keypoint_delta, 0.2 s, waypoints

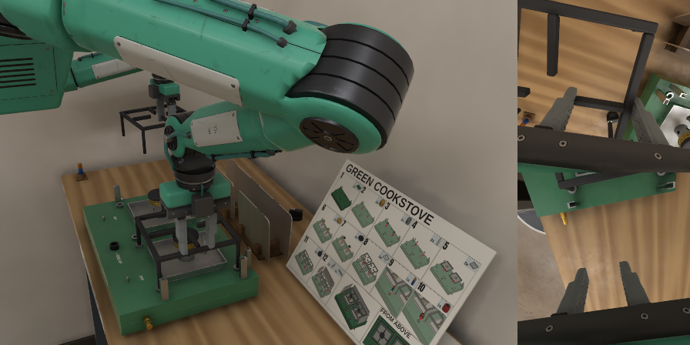R -97 484 733, 0 100 0, 90 0 45, 40. L -266 493 1410, 1 100 -1, 56 -1 -83, 67. Base. Camera 717, 1 42 91, 100 -3 0

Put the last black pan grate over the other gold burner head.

R500500500 L493498469490501509503499494 B500500500
